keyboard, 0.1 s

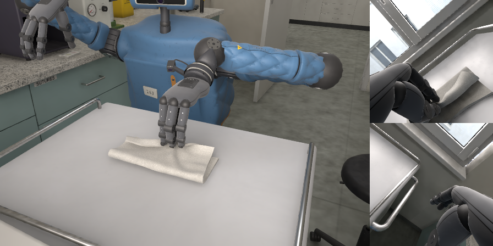R -334 216 817, 0 100 0, -46 0 -89, 96, tips 17 -13 122, 29 106 124, 6 107 125, -18 107 121. L -27 329 559, -16 92 -36, 38 39 84, 0, tips 16 -34 124, 24 -52 125, 6 -50 125, -13 -48 121. Camera 1282, 1 46 89, 100 -2 0

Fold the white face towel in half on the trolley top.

L> d1 f2 w1 x1
